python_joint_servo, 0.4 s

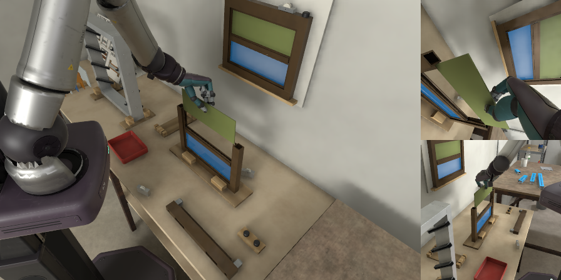R joints -37 34 16 116 81 -46 -90, 451 271 312, 32 -45 -83, 84 54 3, 0, tips 16 39 124, 23 53 126, 6 53 125, -10 43 56, -22 42 51. Torso joints 821. Camera 316 -446 845, 15 72 -68, 98 -20 0
arm.servo_j([-0.649, 0.597, 0.286, 2.017, 1.419, -0.795, -1.577])
arm.gripper.move(0.000)
arm.move_thumb(0.016, 0.039, 0.124)
arm.move_index(0.023, 0.053, 0.126)
arm.move_middle(0.006, 0.053, 0.125)
arm.move_ring(-0.010, 0.043, 0.056)
arm.move_little(-0.022, 0.042, 0.051)
torso.move(0.821)

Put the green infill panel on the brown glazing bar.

arm.servo_j([-0.634, 0.624, 0.278, 2.025, 1.360, -0.769, -1.512])
arm.move_thumb(0.017, 0.056, 0.117)
arm.move_index(0.022, 0.044, 0.123)
arm.move_middle(0.006, 0.045, 0.122)
arm.move_little(-0.021, 0.041, 0.051)
